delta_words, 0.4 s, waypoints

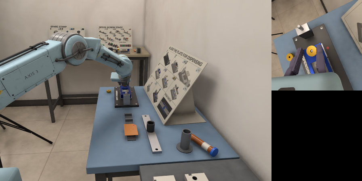R -43 375 995, 8 74 67, 99 -1 -12, 35. Camera 436, 1 39 92, 100 -2 0

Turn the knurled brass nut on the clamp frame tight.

R left 2 away 3 ccw 17 close 35
